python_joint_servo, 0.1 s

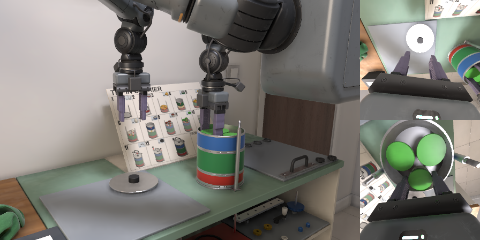R joints 106 -2 -107 113 -68 8 123, 311 58 165, 0 0 -100, -99 15 0, 59. L joints 120 51 -121 121 -74 12 -38, 419 266 217, 0 0 -100, -25 -97 0, 50. Torso joints 483. Base. Camera -370 693 414, 78 -59 -23, -60 -80 1
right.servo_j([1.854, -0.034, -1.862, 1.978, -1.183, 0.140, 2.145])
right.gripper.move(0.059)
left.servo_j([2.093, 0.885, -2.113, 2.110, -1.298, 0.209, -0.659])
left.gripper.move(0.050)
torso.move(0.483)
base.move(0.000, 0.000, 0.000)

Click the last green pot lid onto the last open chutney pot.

right.servo_j([1.848, -0.032, -1.868, 1.982, -1.181, 0.132, 2.145])
right.gripper.move(0.049)
